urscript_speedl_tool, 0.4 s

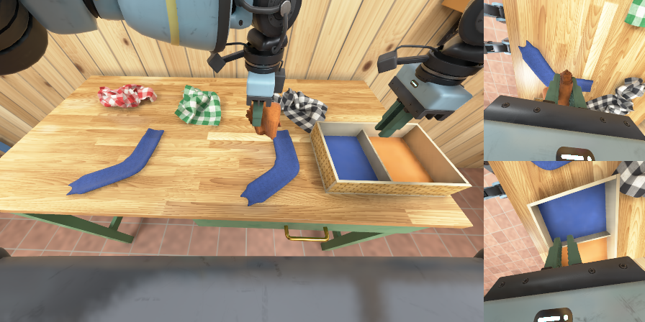R 329 261 273, 0 100 0, 8 0 100, 12. L 37 264 315, 0 100 0, 10 0 99, 18. Base. Head 0 55. Camera 1244, 0 82 57, 100 0 0

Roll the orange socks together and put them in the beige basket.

speedl(in_tool([0.000, 0.000, 0.000, 0.00, 0.00, 0.00]), a=5) # right
rq_move(227) # right
speedl(in_tool([0.000, 0.000, 0.000, 0.00, 0.00, 0.00]), a=5) # left
rq_move(226) # left
set_base([0.000, -0.151, 0.000])
set_head([0.00, 0.00])
